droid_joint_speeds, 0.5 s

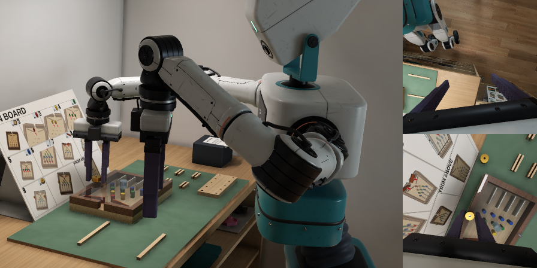R joints 87 42 -90 68 -91 87 121, 573 -320 68, 0 0 -100, -100 9 0, 33. L joints 122 72 -90 109 -69 115 -137, 359 361 289, 0 0 -100, 0 100 0, 128. Torso joints 328. Base. Camera 280 1494 733, 0 -96 -27, -100 -2 7

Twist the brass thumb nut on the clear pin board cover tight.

[-0.01, -0.01, 0.02, -0.02, 0.00, 0.02, -2.03, 0.75, 0.00, 0.00, 0.00, 0.00, 0.00, 0.00, 0.00, 0.00, -0.001, 0.000, 0.000, 0.000]
